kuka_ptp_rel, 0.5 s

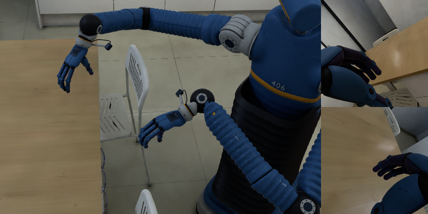R joints -6 73 36 114 73 -79 14, 571 -664 300, 0 0 -100, 100 0 0, 116, tips 15 -27 139, 23 111 142, 6 111 142, -11 111 137. L joints 77 11 -72 118 16 -88 75, 627 -242 291, 35 -28 -89, -87 26 -42, 71, tips 15 7 143, 23 -79 142, 6 -79 142, -10 -79 137. Torso joints 230. Camera 1455 376 1431, -59 -42 -69, -62 79 5

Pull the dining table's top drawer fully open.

L: PTP_REL {A1 -7.28, A2 1.83, A3 -8.84, A4 -0.71, A5 -23.47, A6 20.87, A7 4.62}
L: GRIP(37.3)
L: SET_thumb({thumb_x -0.2, thumb_y -12.4, thumb_z 2.0})
L: SET_index({index_x 0.0, index_y 12.5, index_z 0.1})
L: SET_middle({middle_x 0.0, middle_y 12.2, middle_z 0.1})
L: SET_ring({ring_x 0.0, ring_y 12.5, ring_z 0.1})
